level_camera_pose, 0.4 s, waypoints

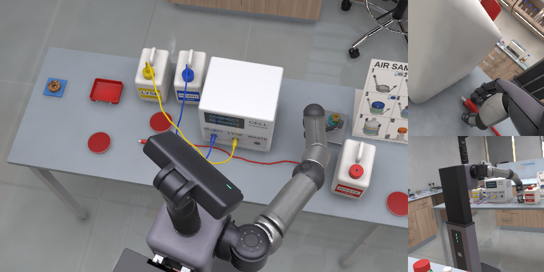R 298 1675 655, 18 98 -8, -16 -5 -99, 30, tips 12 18 104, 18 61 105, 3 61 105, -10 61 102. Base. Camera 2538, -5 91 42, 100 6 0
R575919414518598492484495401030t500500500i500500500m500500500r500500500 B500500500

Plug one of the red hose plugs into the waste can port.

R575919414518598492484495401022t500504500i500496500m500495500r500494500
